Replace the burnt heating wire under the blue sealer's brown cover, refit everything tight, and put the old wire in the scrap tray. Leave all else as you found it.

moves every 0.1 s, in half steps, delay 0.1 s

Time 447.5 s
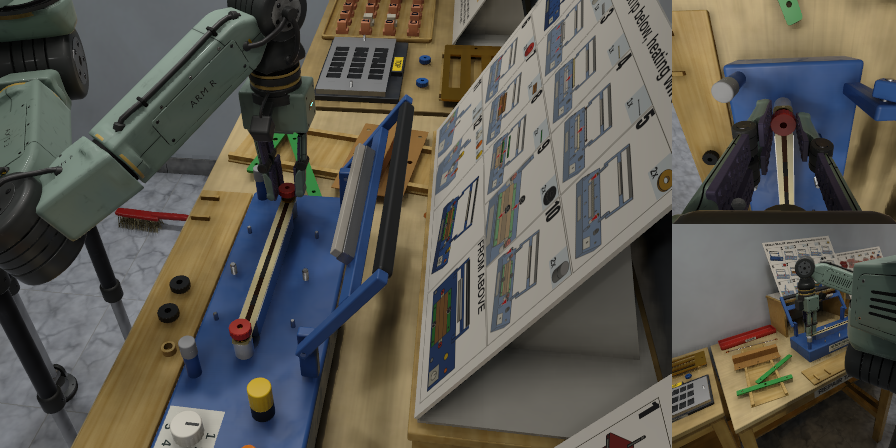C540 R478638434501600498599499489022e413616385

R500500500500424502500
R500500500500422502500
R500500500500420502500
R500500500500422502500
R500500500500422502500
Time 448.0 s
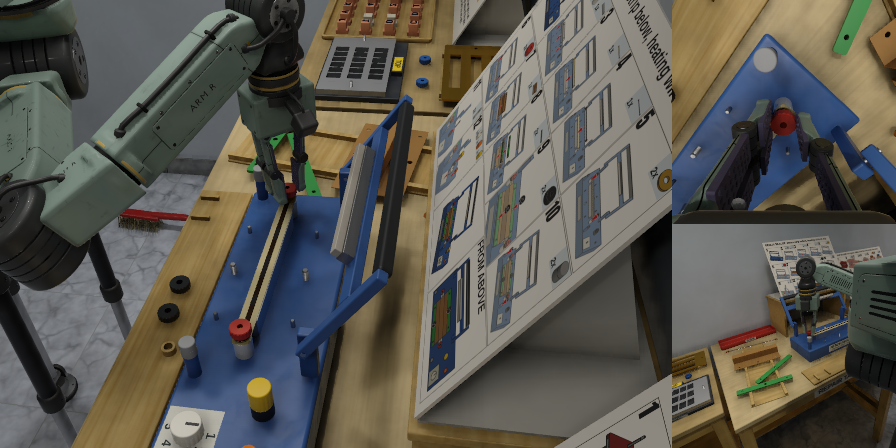C540 R477638434502600499581499559022e413618385

R500500500500422502500
R500500498500420502500
R500500498500420502500
R500500500500422500500
R500500500500422500500
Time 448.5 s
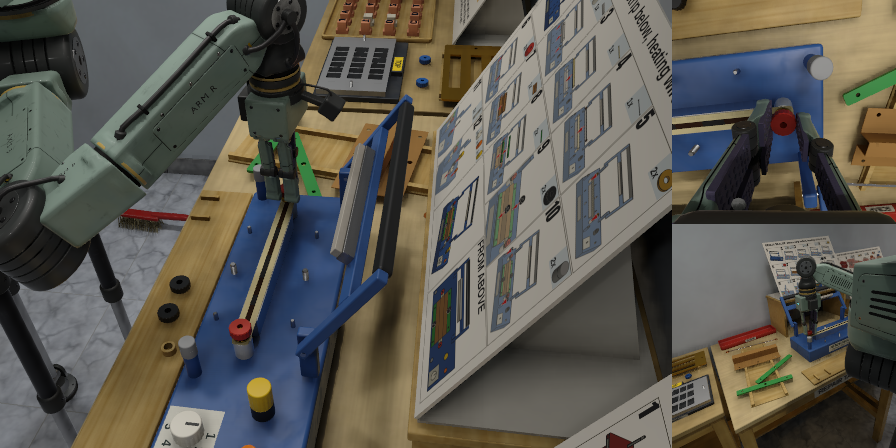C540 R477638434501600501519499598022e413618385

R500500500500438500500
R500500500500472500500
hold
hold
R500500500500500500500
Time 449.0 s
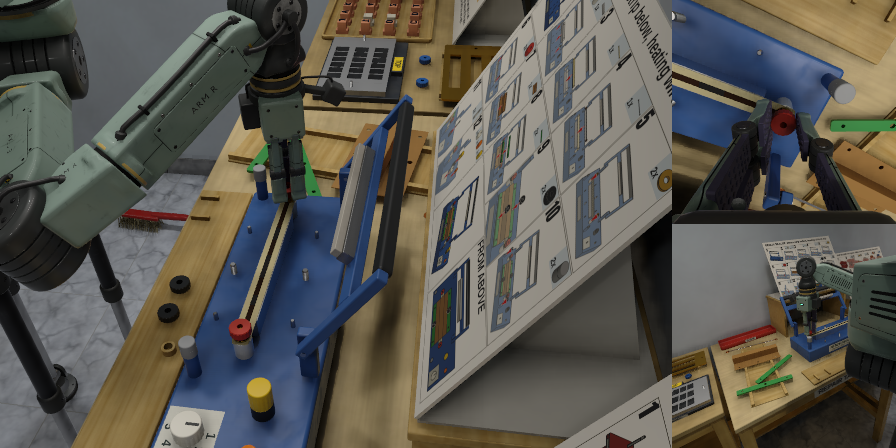C540 R477638434501600501477499597022e413618385

hold
R500498500e498490500
hold
R500498500e493484496
hold
R500496500e493484496
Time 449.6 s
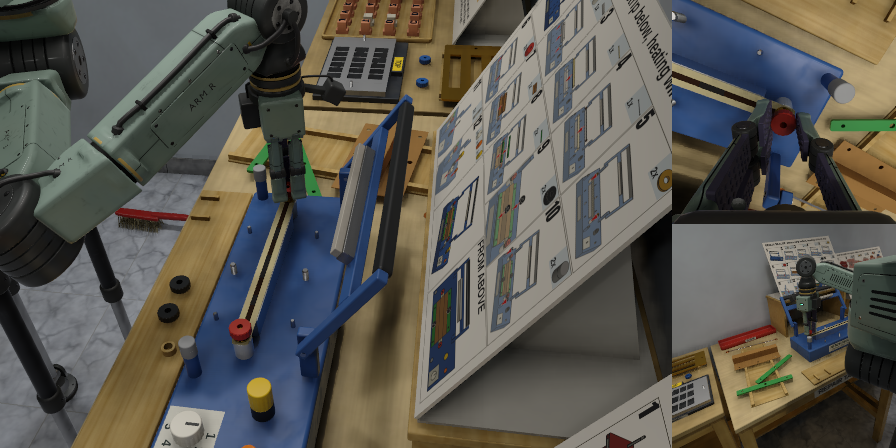C540 R477638434500600501476500597022e412616385

hold
R500498500e494482499
R500498500
R500498500e493482496
hold
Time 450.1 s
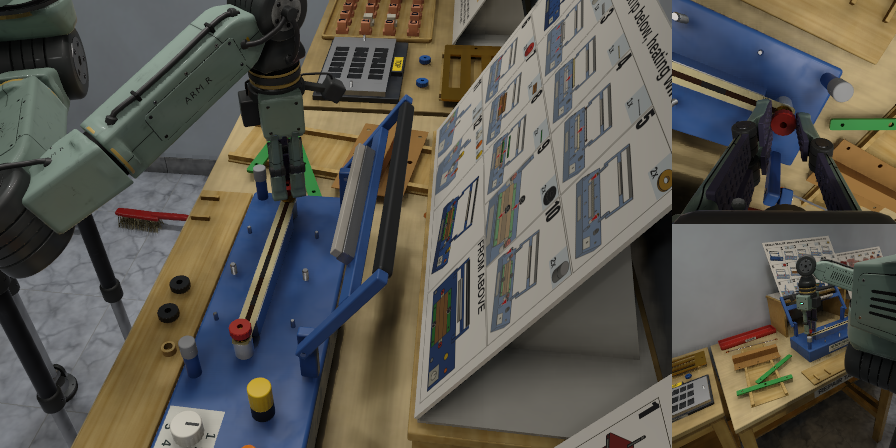C540 R477637434501600501476499597022e411612384

R500498500e492482498
hold
hold
hold
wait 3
R500492500e496486499
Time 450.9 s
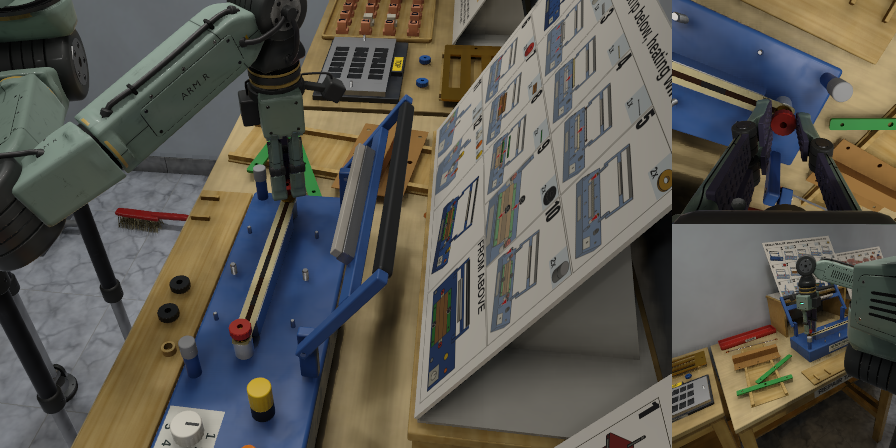C540 R477637434501600501476499597022e409609384

R500486500e490472498
R498482500500504500500e492468500
R497482497500510500500e486466499
R493486496500516500500e478456499
R485490495500522500500e467448501
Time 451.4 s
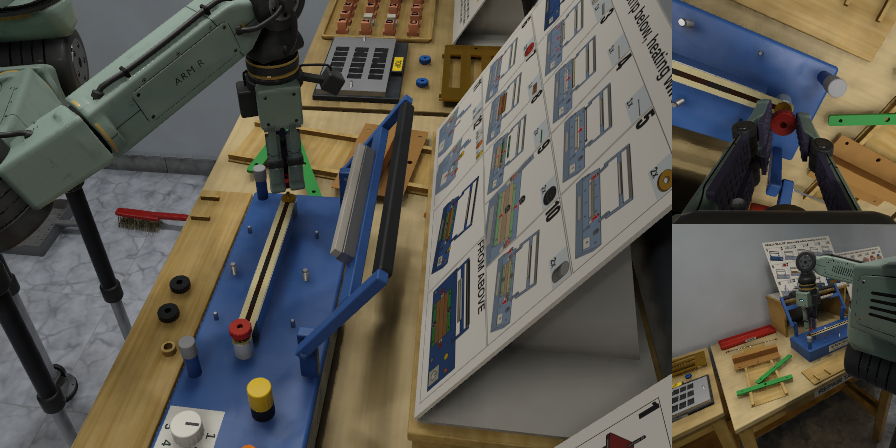C540 R477633434501600501480499598022e407602384

R479496495500526500500e459448501
R477500495500528500500e454450504
R473502494502530500500
R471502494502532500500e461486500
R473500494500532500500
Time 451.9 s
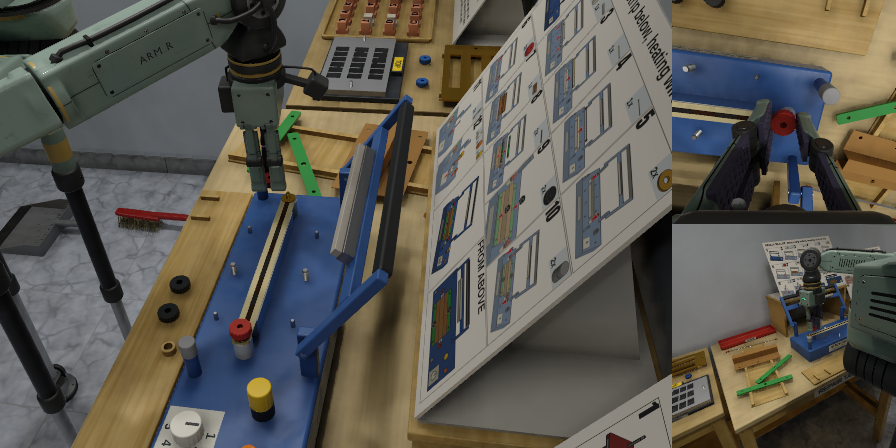C540 R471632432501600500505499600022e397590384

R473502494500532500500
R471500492500534500500
R470500489500534502500e460486504
R468500489500534502500
R468502489502536502500
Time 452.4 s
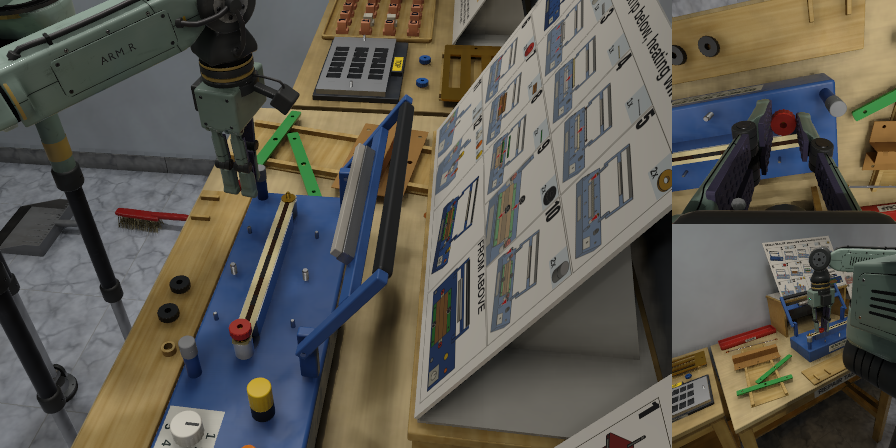C540 R463633430501600500536500593022e386587384

R468502487502536500500
R468502489500536500500e453488508
R465502492500536502500
R465506492500538502500
R469510491500538500500e457492511
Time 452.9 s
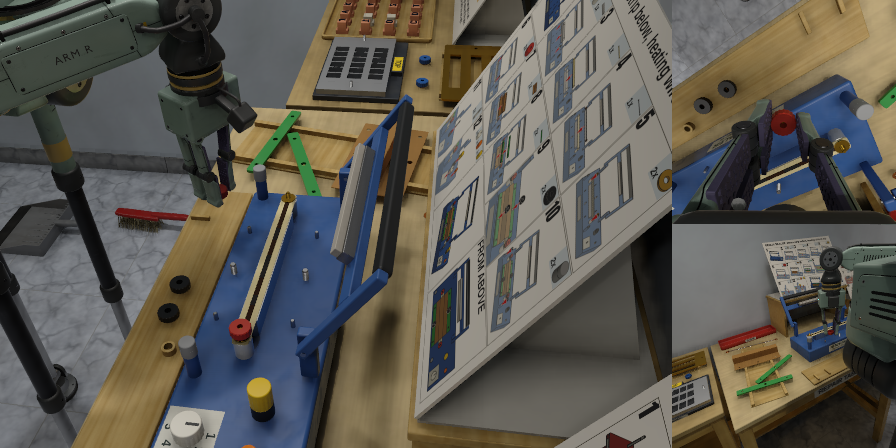C540 R454633427500600501566500575022e374585386

R473514492500536500500
R475518494500536500500
R478522497500536500500e475510503
R480526498500536502500
R482528498500534502500
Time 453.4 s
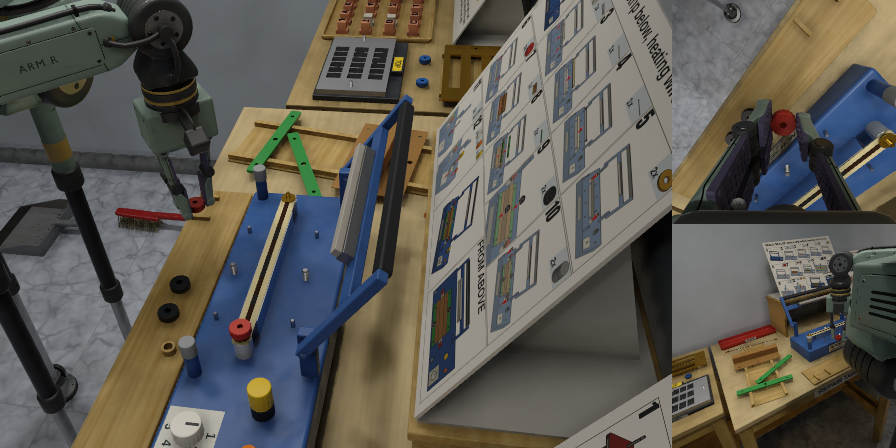C540 R447637425501600500588499548022e364585388

R486528497500534500500
R489528495500532500500
R491526496500532500500
R494526499500530500500e489494506
R496526501500530500500
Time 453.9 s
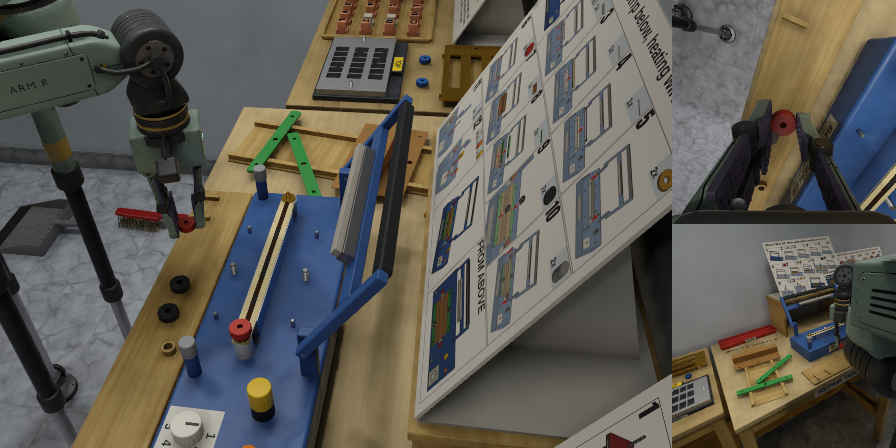C540 R443645425500600500598500517022e360586389

R500524500500528500500
R500522498500528500500
R500522500500524500500
R500522498500518500500
R500520498500512500500e500498500
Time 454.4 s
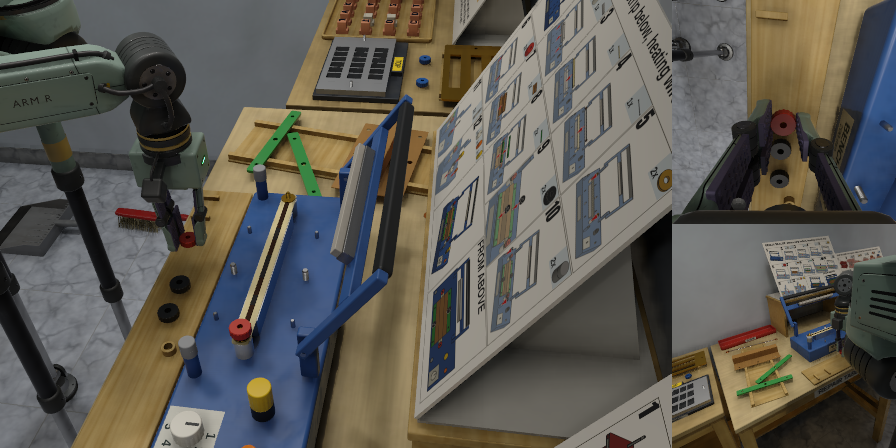C540 R442652425500600500600500491022e359585390

R500516500500506500500
R500514500
hold
hold
R500500500
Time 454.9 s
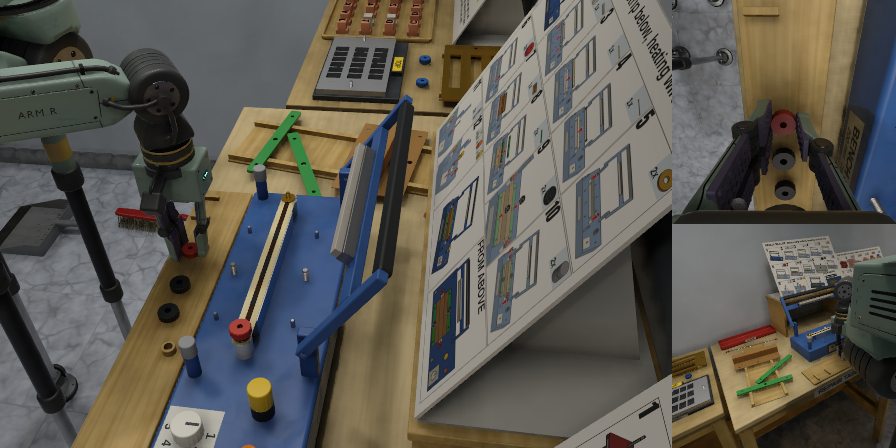C540 R443656424500600501599500485022e360586390

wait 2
R500502502
hold
R500504500
R498506500
hold
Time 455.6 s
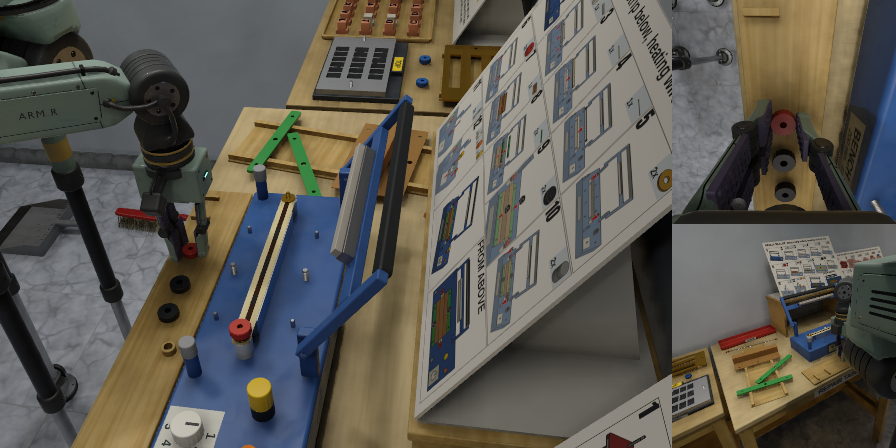C540 R442657425500600500599500485022e360586389

R500504502
R502504502
R502504502
R500504502
R500506500
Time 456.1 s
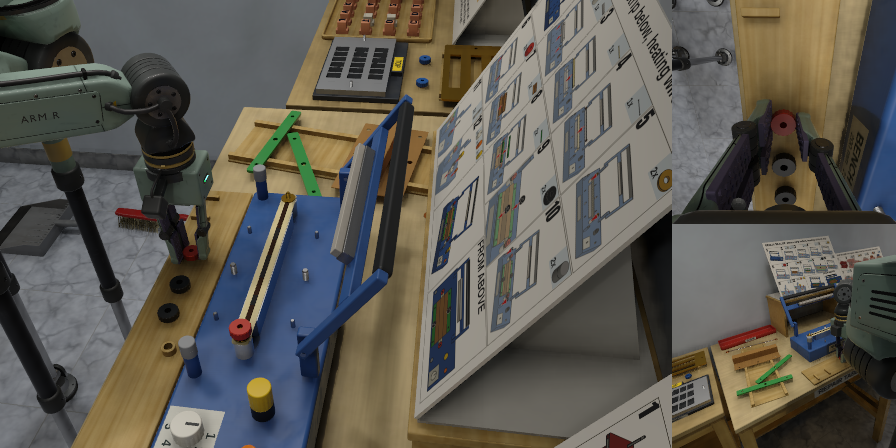C540 R443658425500600500599500485022e360587389

R500506500
R500506500
R500506500
R500506500
R500500500
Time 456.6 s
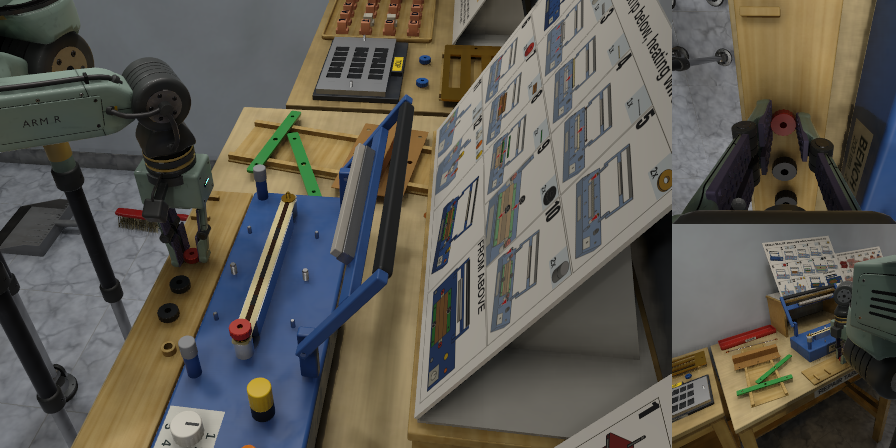C540 R442659425500600500599500485022e360587389

hold
hold
hold
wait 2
R500500498500500500515
R500500498500500500511
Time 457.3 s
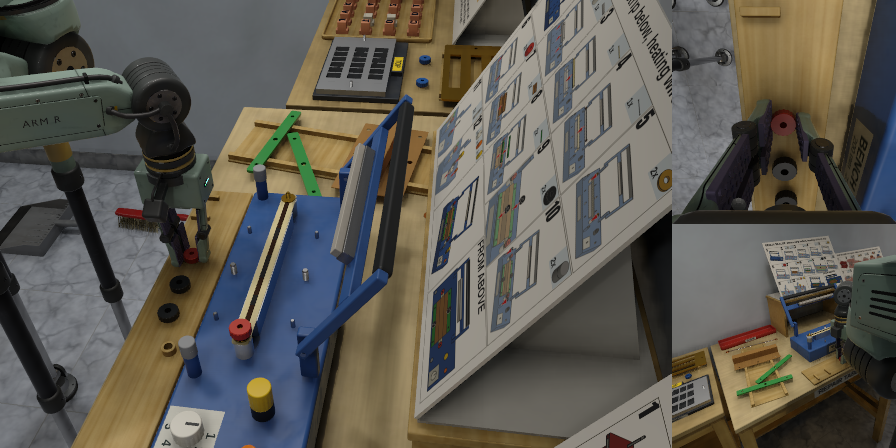C540 R442659425500600500599500485022e360587389

R500500500
hold
hold
hold
R500486500500500500496
R500470500
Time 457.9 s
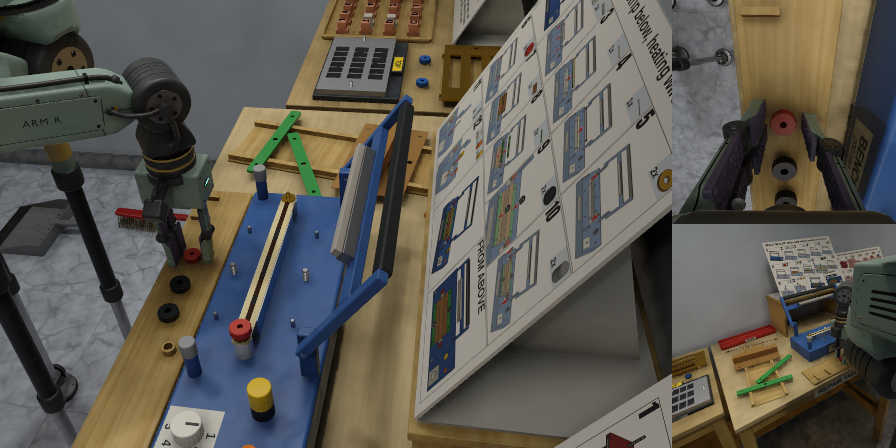C540 R442659425500600501599500485033e360588389

R498460500
R500454500
R502450498e496474509
R504446499
R514444501
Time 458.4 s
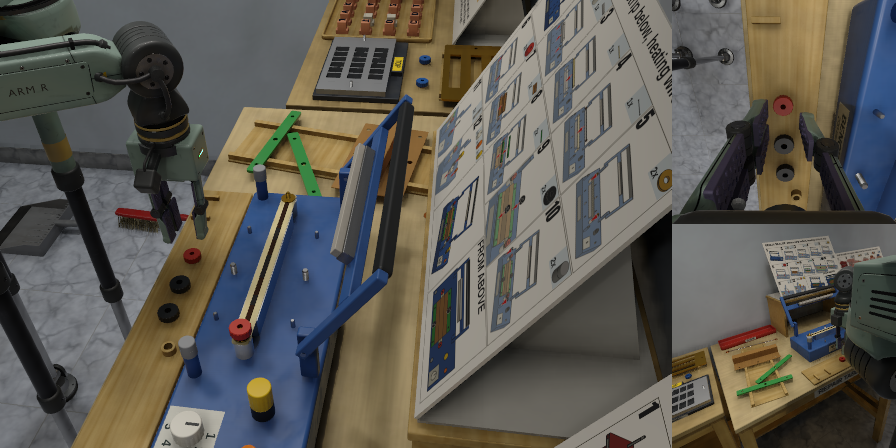C540 R443647425500600500599500485029e359583391

R528448504
R547462508e559498482
R561476513e577508476
R564480516
R562480516498500500500
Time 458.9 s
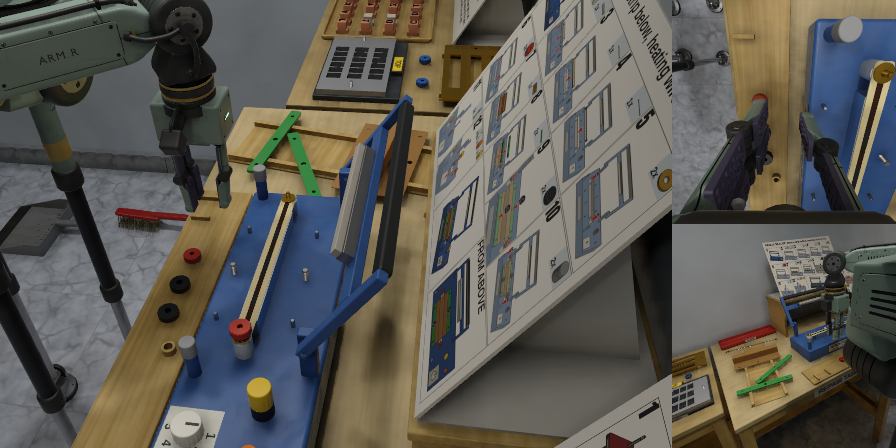C540 R454636427500600501599500485030e370580388

R560482517
R562484518e571500495
R558492517e571520493
R556500516
R548506515
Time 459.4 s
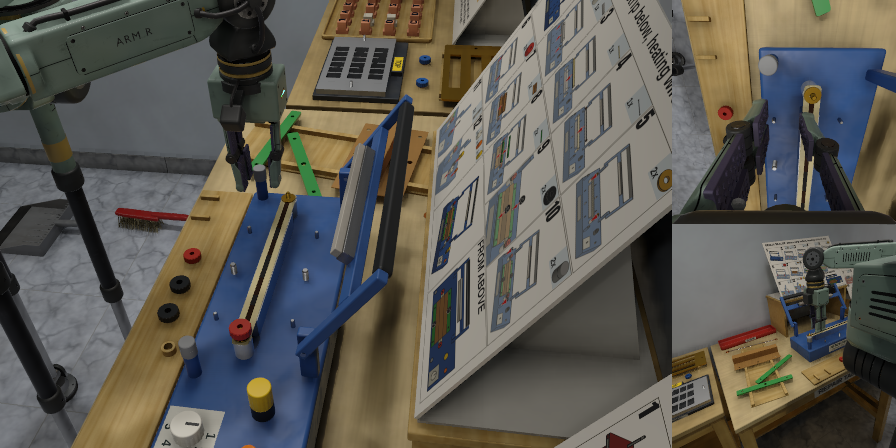C540 R470632432499600500599501485030e391579387

R542510515
R525520508
R508526502
R500518500
hold
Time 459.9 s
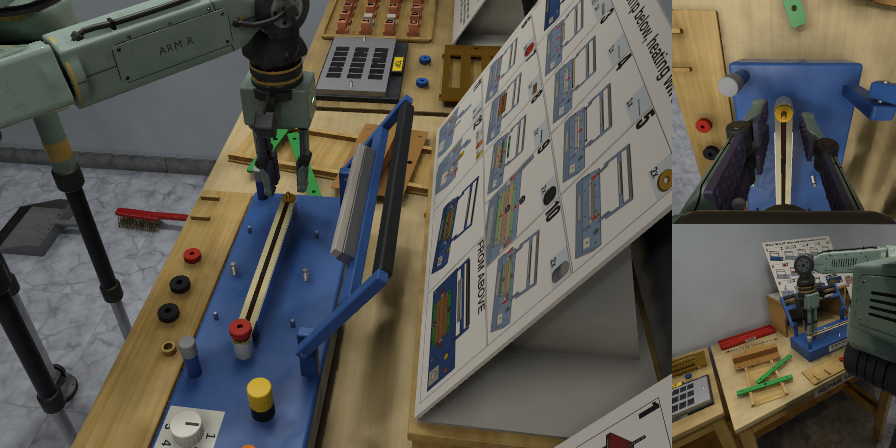C540 R478637434500600500599500485030e401582387

hold
hold
R500500500500494500497
R500500500500486500500
R500500500500480500500e498502498
R500500500500478500500
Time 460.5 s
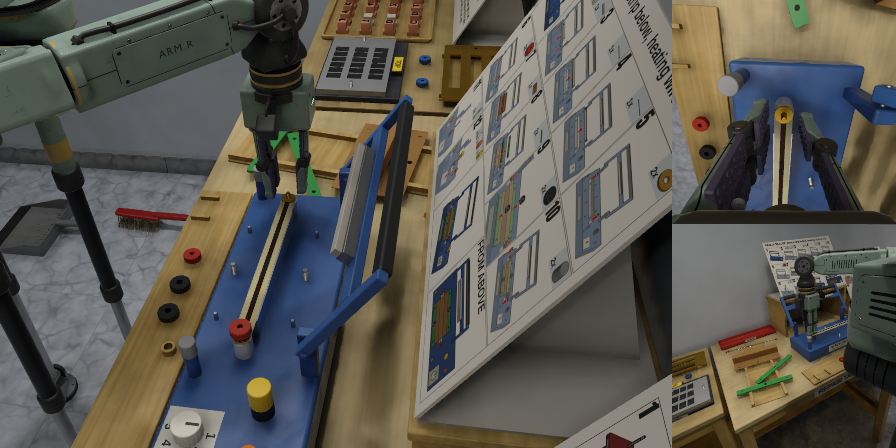C540 R478637434500600500600500490026e401583387

R500500500500476500500
R500500500500472500500
R500502498500470500500
R500502500500470500500e500510498
R500502500500468500500
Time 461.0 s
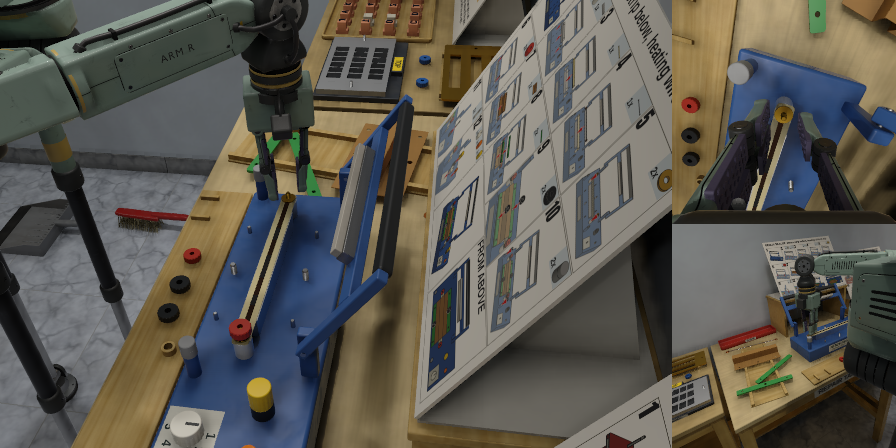C540 R478637434500600500599500515027e402586386

R500500498500466500500
R500500498500466500500
R500502500500466500500e503508497
R500502500500466500500
R498502500500464500500
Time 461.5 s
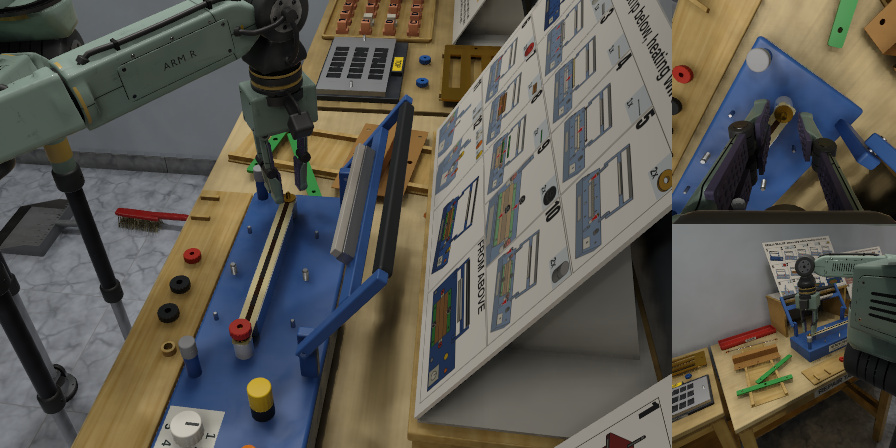C540 R478637434500600500589500546026e402589385

R498502500500464500500
R500502500500464500500e502510498
R500502500500464500500
R500500500500464500500
R502502500500466500500
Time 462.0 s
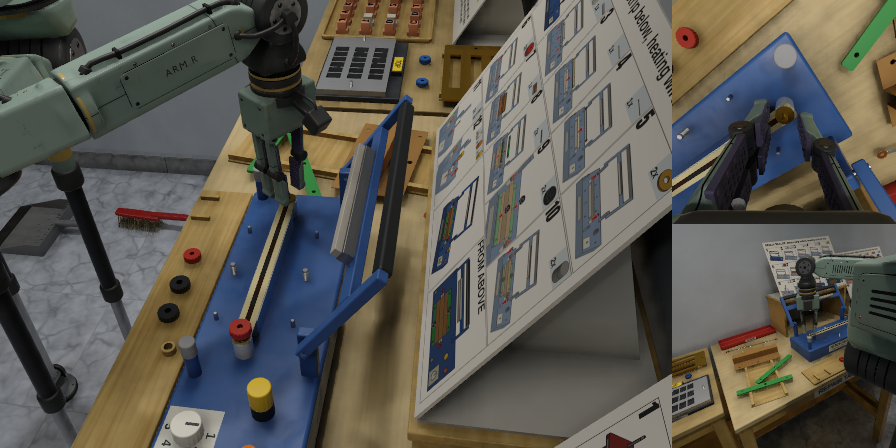C540 R477638433500600500568500573027e403593384

R502502500500468500500e502506498
R500502500500468500500e496488501
R498502500500468500500e491476504
R500502500500470500500
R500500500500474500500e498500500
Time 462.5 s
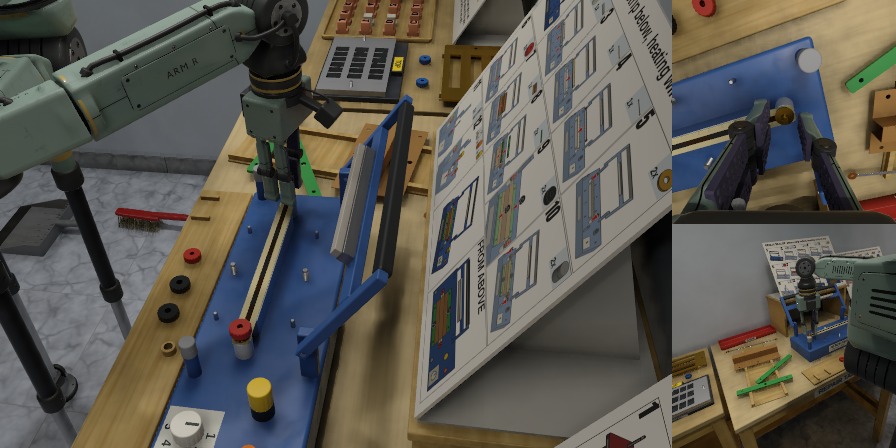C540 R477638434500600500542500591027e403592384

R500502500500476500500
R498502500500476500500
R500502500500478500500
R500500500500484500500
R500500500500490500500
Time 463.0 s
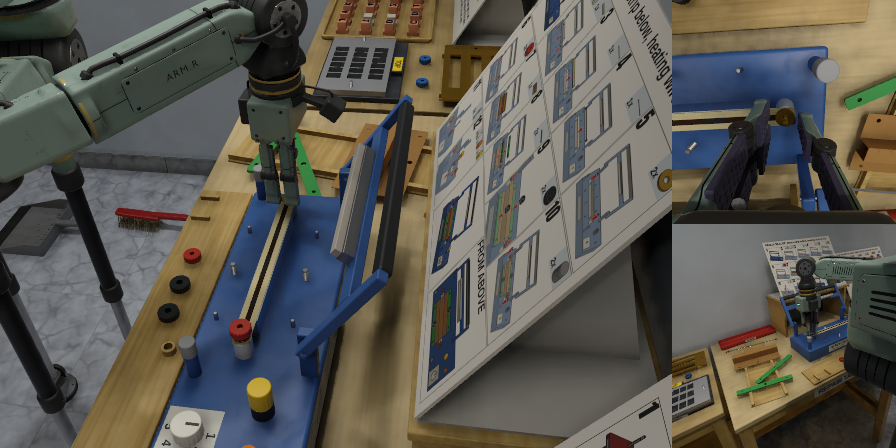C540 R477639433500600500519500598027e403594384

hold
hold
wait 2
R500502500
hold
R500504502
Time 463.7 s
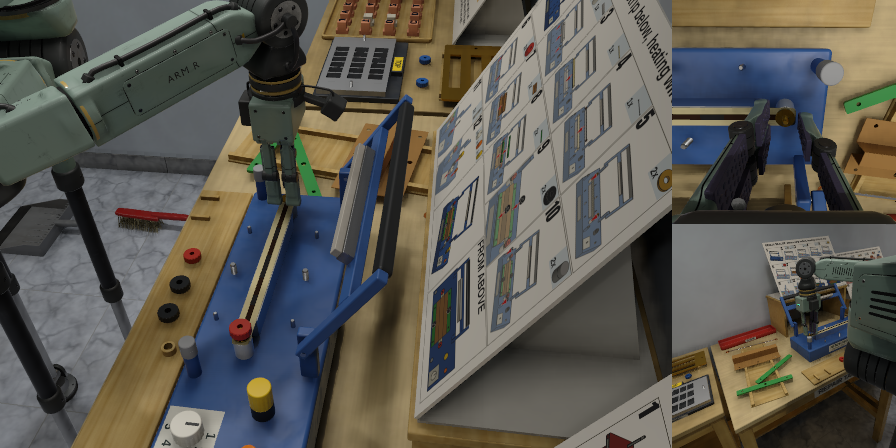C540 R477639433500600500515500599027e403594384

hold
R500502502
R500502500
R500504500
R502504500
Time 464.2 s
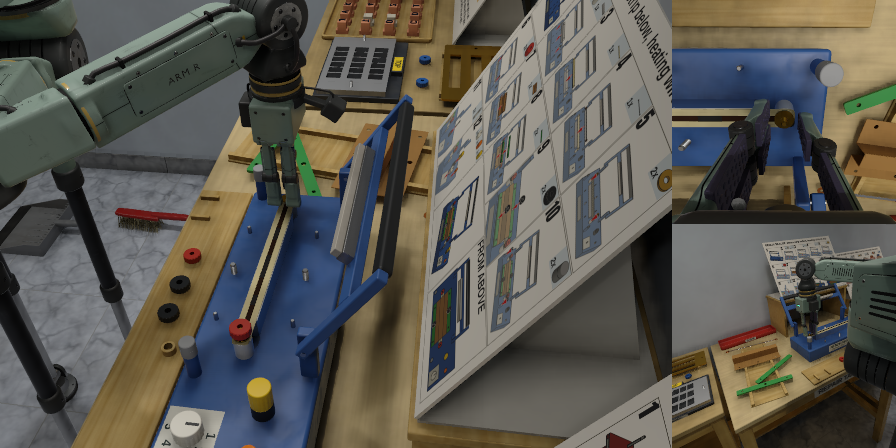C540 R477640434500600500515500599027e403595384

hold
R500502500
R498502500
R498502500
R500504500
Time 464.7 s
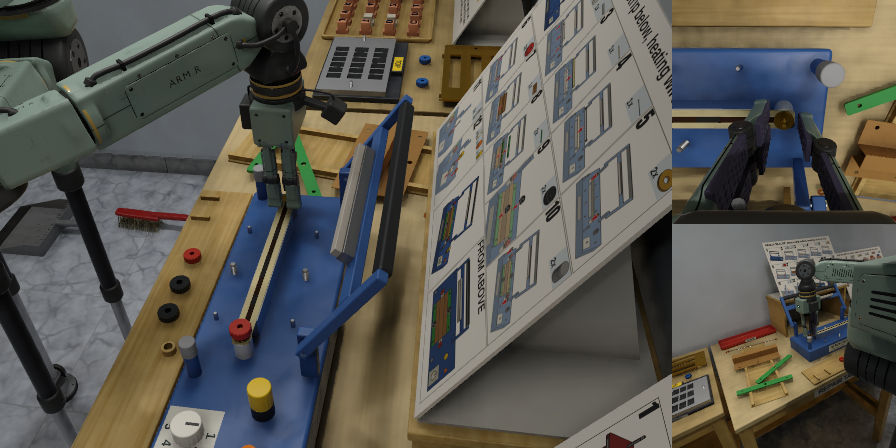C540 R477640434500600500515500599027e404595384

Re498494500
R502504500
hold
R500500500
hold
hold
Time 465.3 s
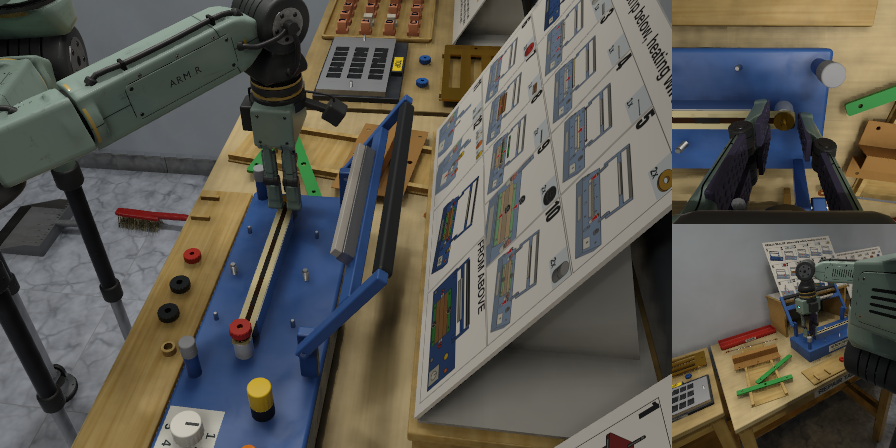C540 R477641434500600500515500599027e403595384

hold
hold
hold
R500500500500500500489
hold
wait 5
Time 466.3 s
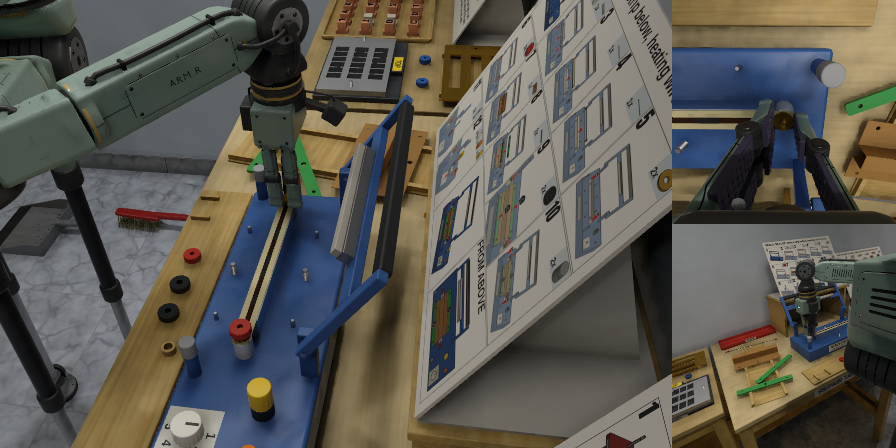C540 R477641434500600500515500599018e403595384

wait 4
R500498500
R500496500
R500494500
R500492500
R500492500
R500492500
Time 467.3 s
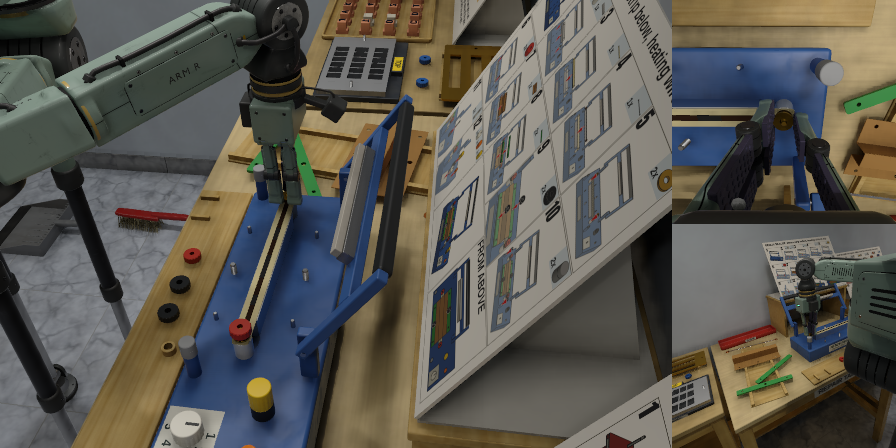C540 R478639434500600500515500599018e404594384

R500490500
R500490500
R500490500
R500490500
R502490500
